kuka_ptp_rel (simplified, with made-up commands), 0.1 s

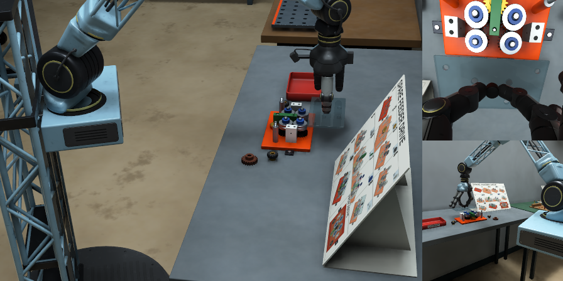R joints 29 36 31 98 -23 51 -59, 742 -80 102, 1 0 -100, 34 94 1, 14, tips 0 -20 175, 30 105 171, 0 17 178, -30 104 173. Torso joints 472. Camera 207 -1664 949, 11 86 -50, 99 -16 -5

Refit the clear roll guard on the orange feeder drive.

PTP_REL {A1 1.16, A2 -2.20, A3 1.39, A4 3.05, A5 0.26, A6 -0.73, A7 0.72}
GRIP(0.2)
